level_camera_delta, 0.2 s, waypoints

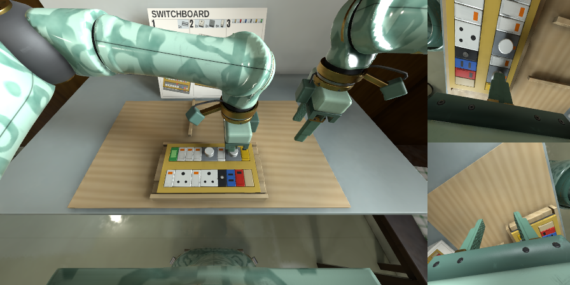R 217 269 243, 0 100 -1, -26 -1 -97, 60. L 46 317 212, 0 100 0, 0 0 100, 0. Base. Head 0 54. Camera 1197, 0 81 58, 100 0 0

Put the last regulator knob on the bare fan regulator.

R500500500 L465488503500500500500 B500500500
